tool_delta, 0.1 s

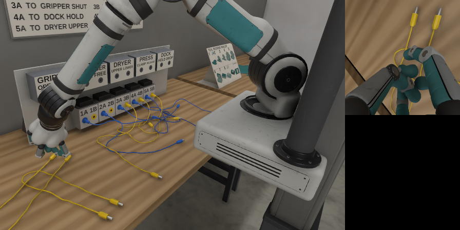R -377 484 656, -41 85 33, 50 52 -69, 32, tips 0 29 98, 15 -5 147, 16 22 108, -9 13 146, 14 5 119. Base. Camera 593, 4 45 89, 100 -9 0

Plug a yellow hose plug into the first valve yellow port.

R525495504503509520499t500499502i500500500m500500500r500500500l501501498 B500500500
